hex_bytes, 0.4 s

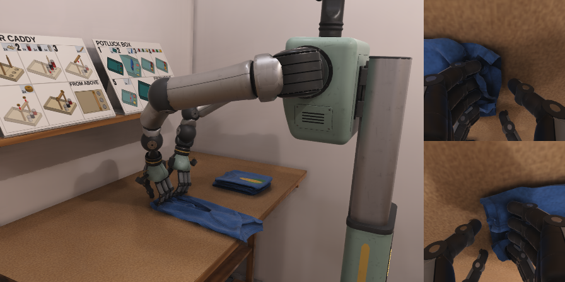R -133 530 1426, -20 97 -13, 79 8 -60, 35, tips 0 -27 145, 23 25 147, 0 26 147, -23 26 147. L -184 532 1358, 5 97 23, -82 -9 57, 36, tips 0 28 145, 23 -26 147, 0 -26 147, -23 -26 147. Base. Camera 1363, 1 22 97, 100 -4 0

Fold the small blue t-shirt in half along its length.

8357EB6C77B18647FBA548007CA80180083380180082B80180082E80183F8186BE83485D81AA178008318018007D78008007C88018007CD801800800800
